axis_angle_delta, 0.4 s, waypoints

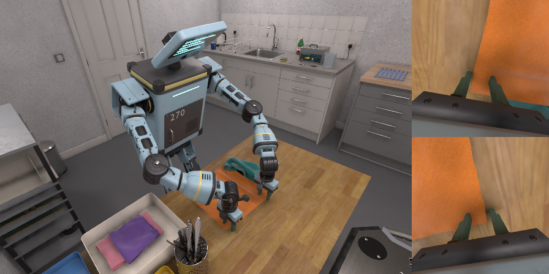R 530 -161 764, -1 0 -100, 99 -11 -1, 41. L 552 95 763, -1 1 -100, -100 7 1, 40. Base. Camera 930 -661 1651, -61 58 -54, 71 70 -4

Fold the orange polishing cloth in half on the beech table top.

right position: -0.7 0.1 0.0; gripper: 2.5
left position: -0.7 0.0 -0.2; rotation: -0.60 0.80 -0.06 0.1; gripper: 2.3
base: 0.0 0.0 0.0
